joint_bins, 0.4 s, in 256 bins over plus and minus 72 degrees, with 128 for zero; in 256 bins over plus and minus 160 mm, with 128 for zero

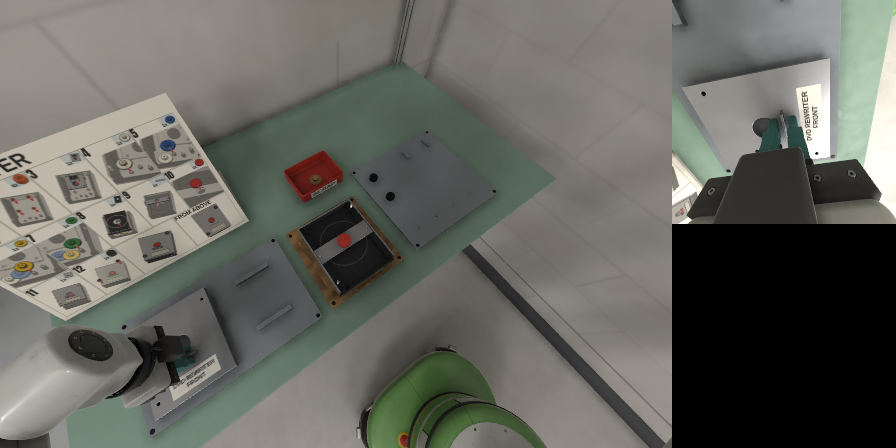R joints -98 75 102 80 -76 -76 106, 631 412 28, 0 0 -100, -100 1 0, 14. Torso joints 511. Base. Head -34 64. Camera 493 160 542, 36 -25 -90, -57 -82 0

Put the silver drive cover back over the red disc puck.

128 128 128 128 128 128 128 0 128 128 128 128 128 128
